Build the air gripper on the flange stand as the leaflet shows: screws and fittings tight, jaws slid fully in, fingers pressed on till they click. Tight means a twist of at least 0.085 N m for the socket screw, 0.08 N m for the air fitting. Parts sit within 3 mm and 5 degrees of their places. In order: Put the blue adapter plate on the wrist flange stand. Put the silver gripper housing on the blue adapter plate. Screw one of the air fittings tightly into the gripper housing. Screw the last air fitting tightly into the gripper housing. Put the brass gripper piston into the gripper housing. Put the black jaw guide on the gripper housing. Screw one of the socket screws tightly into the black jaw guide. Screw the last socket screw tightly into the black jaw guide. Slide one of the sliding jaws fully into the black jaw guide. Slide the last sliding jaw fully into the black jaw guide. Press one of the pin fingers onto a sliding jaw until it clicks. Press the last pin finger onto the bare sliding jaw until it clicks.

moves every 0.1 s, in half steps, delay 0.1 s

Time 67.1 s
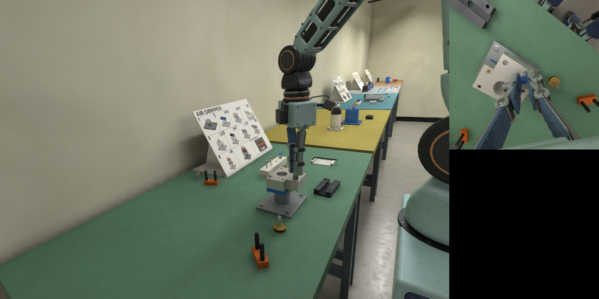C517 R541570403499600501512501401012e580447344

R500500502500564500500
R500500502500522500514
R500500500500504500510
hold
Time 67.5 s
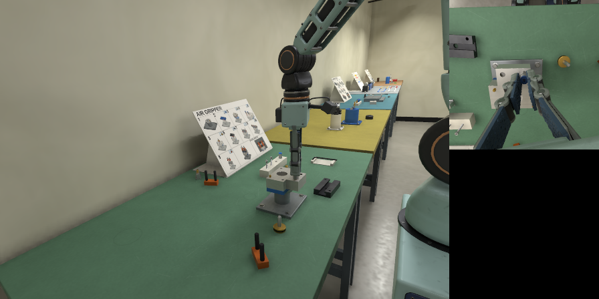C517 R541570403500600501463501407013e580447344

hold
R500500500
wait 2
R500500500500454500500
R502500500500406500500
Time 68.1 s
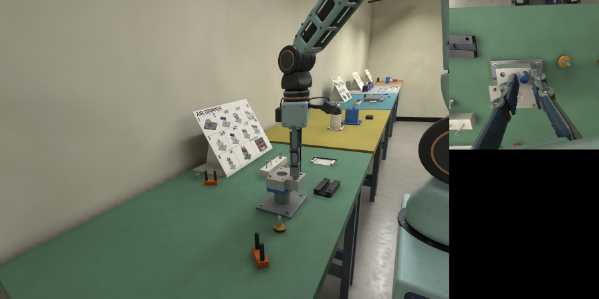C517 R541570403500600501463501407023e580447344

R502500500500392500500
R500500500500388500500
R500500500500390500500
R500500500500388500500
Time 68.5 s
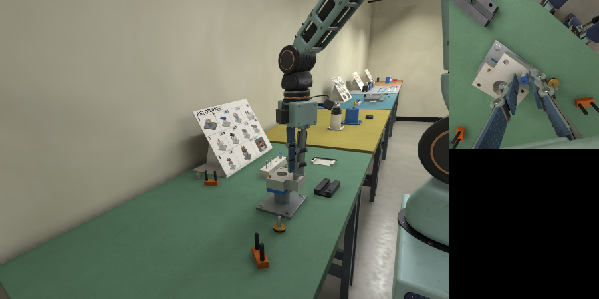C517 R542570403499600500537501407022e580447344

R500500500500388500500
R500500500500390500500
R500500500500388500500
R500498500500388500500
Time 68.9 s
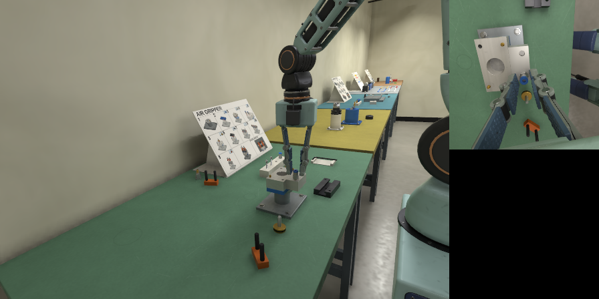C517 R543570403499600500594501466022e580447344

R500498500500388500500
R500500500500388500500
R500502500500388500500
R500502500500388500500
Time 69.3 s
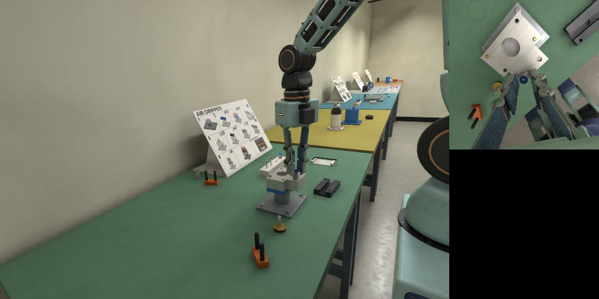C517 R543570404499600499588501548022e580447344

R500500498500388500500
R498500498500388500500
R498500500500390500500
R500500502500390500500
